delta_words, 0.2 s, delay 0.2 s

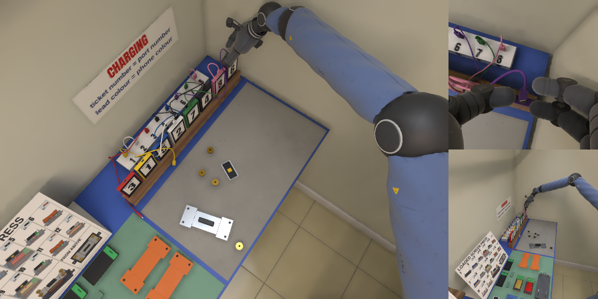R 24 862 701, -42 87 24, 39 -7 92, 17, tips 0 -21 159, 15 20 160, -15 19 160. Base. Camera 1880, 1 94 35, 100 -1 0

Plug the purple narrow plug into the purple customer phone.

R down 1 away 1 tipaway 2 cw 1 tipleft 3 open 1i500500500m500500500 B500500500
